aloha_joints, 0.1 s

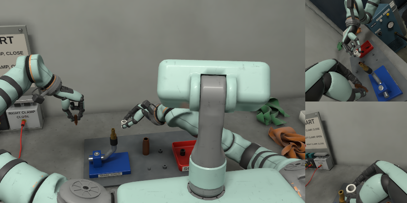R joints 64 18 -39 111 55 -91 126, 494 117 201, 5 79 -61, 100 -7 -1, 7, tips 13 25 104, 13 51 105, 6 37 53. L joints 85 84 -60 95 -78 88 109, 493 269 236, 0 0 -100, -24 97 0, 0, tips 13 -32 104, 13 -49 105, 5 -38 53. Torso joints 230. Base. Camera -357 172 805, 84 -14 -52, -16 -99 1
[1.485, 1.466, -1.045, 1.651, -1.365, 1.530, 1.898, 0.00, 0.013, -0.032, 0.104, 0.013, -0.049, 0.105, 0.005, -0.038, 0.053, 1.119, 0.323, -0.683, 1.946, 0.963, -1.588, 2.202, 0.08, 0.013, 0.025, 0.104, 0.013, 0.051, 0.105, 0.006, 0.037, 0.053, 0.230, 0.000, 0.000, 0.000]

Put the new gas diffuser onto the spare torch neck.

[1.485, 1.466, -1.044, 1.651, -1.364, 1.530, 1.898, 0.00, 0.014, -0.040, 0.101, 0.015, -0.040, 0.102, 0.005, -0.037, 0.053, 1.146, 0.259, -0.711, 1.856, 0.899, -1.543, 2.186, 0.00, 0.013, 0.032, 0.102, 0.014, 0.044, 0.103, 0.005, 0.037, 0.054, 0.230, 0.000, 0.000, 0.000]
